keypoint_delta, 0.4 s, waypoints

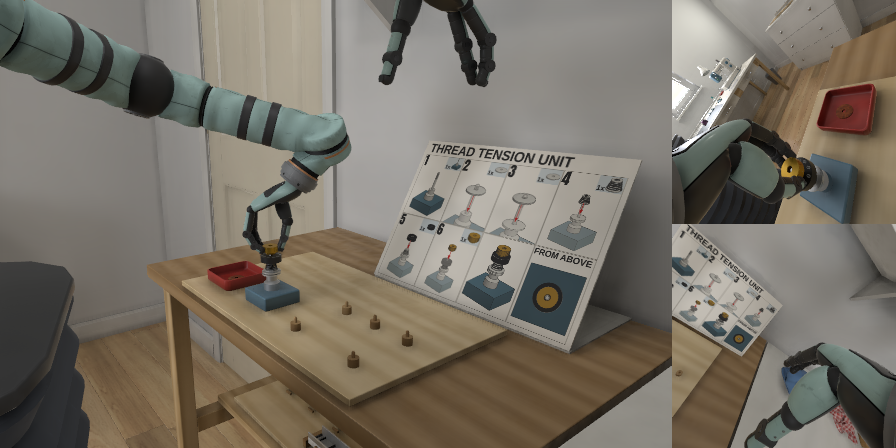R 95 -14 541, -1 100 0, 94 1 35, 81, tips 13 -10 103, 18 89 104, 3 89 105. L -115 254 867, 1 100 -3, 100 -1 10, 18, tips 13 -22 104, 20 -52 105, 5 -53 105. Base. Camera 367, 0 24 97, 100 1 0

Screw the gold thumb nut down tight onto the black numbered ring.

R499500500500499499500499499 L502500500475500486514500522t499486497i499507498m501504498 B500500500
